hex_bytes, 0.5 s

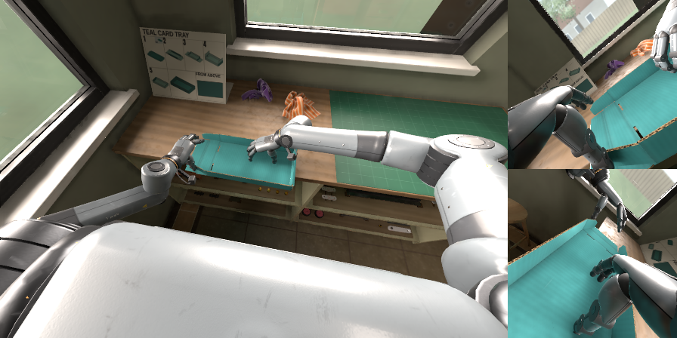R 37 604 399, -1 100 1, -98 -2 21, 83, tips 17 -3 124, 28 97 125, 6 97 125, -17 97 121. L -232 563 397, 7 91 42, -16 42 -89, 96, tips 17 14 122, 29 -106 123, 6 -107 125, -18 -107 121. Base. Head 10 60. Camera 1422, 0 87 50, 100 0 0

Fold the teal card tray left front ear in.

8008008008008008004A380080080080080080080080080080080080093867D8AC800800800000800800800800800800800800800800800800800800800800800
